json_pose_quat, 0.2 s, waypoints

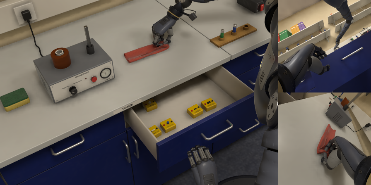R 504 -440 174, 5 4 -100, 74 67 6, 0, tips 17 38 106, 19 55 106, 6 43 67, -10 40 60, -21 40 54. L 268 66 114, 40 -85 -34, -14 31 -94, 32, tips 15 -23 124, 21 -70 125, 4 -70 125, -12 -70 122, -27 -72 109. Camera 231 787 1093, 23 -69 -69, -97 -25 -7
{"right": {"position": [0.504, -0.440, 0.174], "rotation": [0.016, 0.406, 0.913, 0.028], "gripper": 0.000, "thumb": [0.017, 0.038, 0.106], "index": [0.019, 0.055, 0.106], "middle": [0.006, 0.043, 0.067], "ring": [-0.010, 0.040, 0.060], "little": [-0.021, 0.040, 0.054]}, "left": {"position": [0.268, 0.066, 0.114], "rotation": [0.125, -0.177, 0.800, -0.560], "gripper": 0.032, "thumb": [0.015, -0.023, 0.124], "index": [0.021, -0.070, 0.125], "middle": [0.004, -0.070, 0.125], "ring": [-0.012, -0.070, 0.122], "little": [-0.027, -0.072, 0.109]}}

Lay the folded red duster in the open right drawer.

{"right": {"position": [0.505, -0.440, 0.174], "rotation": [0.014, 0.406, 0.914, 0.027], "thumb": [0.018, 0.044, 0.103], "index": [0.020, 0.051, 0.104], "middle": [0.006, 0.043, 0.064], "ring": [-0.010, 0.041, 0.058], "little": [-0.021, 0.041, 0.052]}, "left": {"gripper": 0.031}}
